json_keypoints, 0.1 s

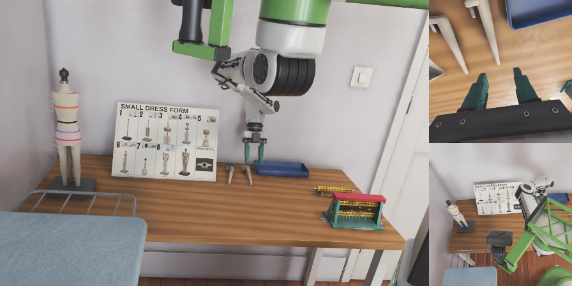R 573 -467 94, -25 27 -93, -81 -59 5, 46. Base. Camera 48 711 683, 48 -79 -38, -82 -56 10
{"arm": {"points": [603.3, -499.5, 205.7, 599.5, -447.8, 92.5, 546.1, -486.6, 95.9]}, "base": [0.0, 0.0, 0.000]}

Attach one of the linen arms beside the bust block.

{"arm": {"points": [601.3, -503.4, 207.2, 601.7, -448.4, 95.6, 547.9, -486.7, 96.0]}, "base": [-0.1, 0.2, 0.000]}
